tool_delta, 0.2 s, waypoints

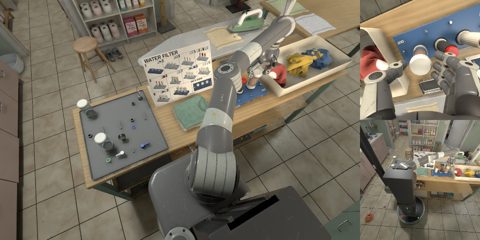R 468 734 759, 0 100 0, -100 0 -7, 65, tips 0 -45 176, 30 42 178, 0 43 178, -30 42 178. Base. Head -26 60. Camera 895, 0 87 50, 100 0 0

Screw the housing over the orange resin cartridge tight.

R500500500500500478500t500500500m500500500r500501501 B500500500
